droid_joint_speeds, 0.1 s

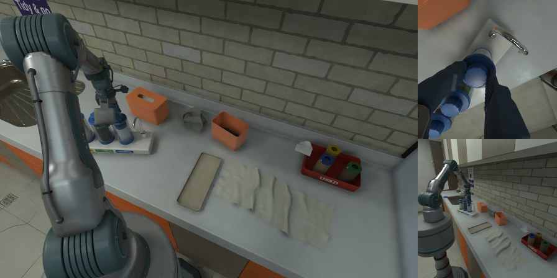R joints -48 43 91 0 46 -92, 440 447 207, 0 0 -100, -64 -76 0, 40. Torso joints 391. Base. Camera 49 -263 901, 56 34 -76, 53 -85 1

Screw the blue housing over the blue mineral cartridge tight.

[-0.04, 0.00, 0.00, 0.00, 0.00, 1.05, 0.66, 0.000, 0.000, 0.000, 0.00]
